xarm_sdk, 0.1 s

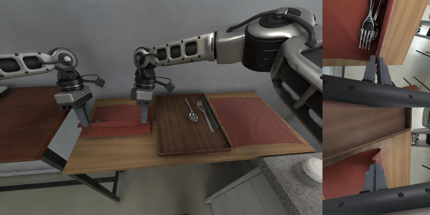R 409 32 51, -38 12 -92, -92 1 38, 2. L 410 239 56, -38 -5 -92, -93 1 38, 7. Base. Head -5 45. Camera 121 -7 396, 70 -6 -71, -9 -100 0
right.set_servo_cartesian([409.1, 31.7, 51.3, 157.3, 6.2, -93.2])
right.set_gripper_position(14)
left.set_servo_cartesian([410.3, 239.3, 55.6, 157.7, -2.9, -89.3])
left.set_gripper_position(50)
base.move(0.0, 0.0, 0.0)
head.move(-5.0, 45.0)

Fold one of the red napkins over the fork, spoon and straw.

right.set_servo_cartesian([416.6, 31.5, 48.0, 153.6, 5.8, -93.5])
right.set_gripper_position(0)
left.set_servo_cartesian([418.6, 240.2, 52.2, 153.7, -2.5, -89.1])
left.set_gripper_position(51)
base.move(-0.1, 0.0, 0.0)
